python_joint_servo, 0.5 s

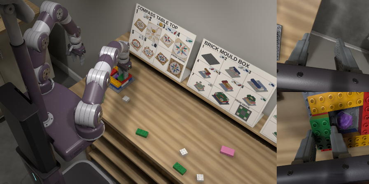R joints -29 66 11 49 0 54 27, 535 79 78, -2 0 -100, -4 100 0, 30. L joints 22 19 37 96 0 27 -11, 394 322 131, 0 0 -100, -19 98 0, 48. Torso joints 808. Base. Camera -408 -893 1448, 49 44 -75, 68 -73 2
right.servo_j([-0.511, 1.155, 0.197, 0.854, 0.005, 0.950, 0.471])
right.gripper.move(0.030)
left.servo_j([0.379, 0.331, 0.651, 1.683, 0.003, 0.479, -0.188])
left.gripper.move(0.048)
torso.move(0.808)
base.move(0.000, 0.000, 0.000)

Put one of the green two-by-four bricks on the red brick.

right.servo_j([-0.512, 1.165, 0.198, 0.849, 0.005, 0.943, 0.472])
right.gripper.move(0.000)
